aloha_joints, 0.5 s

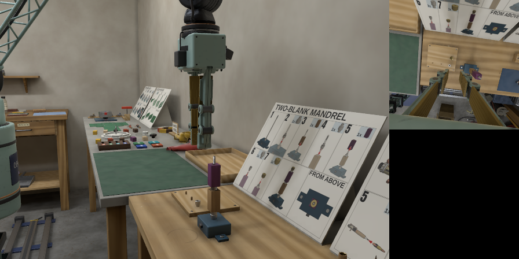R joints 47 48 74 0 58 -47, 670 -686 202, 0 -1 -100, 1 -100 1, 38. Torso joints 176. Camera 394 -1458 346, 32 94 -15, 95 -32 0
[0.818, 0.834, 1.288, -0.006, 1.013, -0.828, 0.21, 0.176]

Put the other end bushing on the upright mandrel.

[0.800, 0.861, 1.368, -0.001, 0.913, -0.813, 0.21, 0.176]
